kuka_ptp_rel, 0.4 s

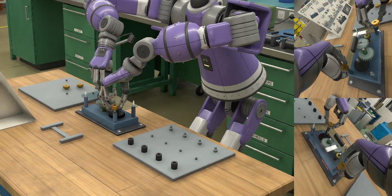R joints 132 50 -110 126 60 -54 58, 475 -87 93, 0 0 -100, 87 49 0, 17, tips 12 30 124, 25 62 125, 6 63 125, -10 42 56. L joints 134 44 -115 102 95 -37 6, 550 90 92, 1 0 -100, -63 78 0, 18, tips 16 -30 124, 24 -63 125, 6 -63 125, -10 -42 56. Torso joints 404. Base. Camera 1408 1310 662, -59 -73 -34, -78 63 1

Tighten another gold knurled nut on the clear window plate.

R: PTP_REL {A1 -1.97, A2 -11.32, A3 3.06, A4 0.40, A5 -3.47, A6 -27.73, A7 40.57}
R: GRIP(2.7)
L: PTP_REL {A1 -13.07, A2 -5.03, A3 17.56, A4 -19.27, A5 24.15, A6 -23.43, A7 -56.15}
L: GRIP(3.2)
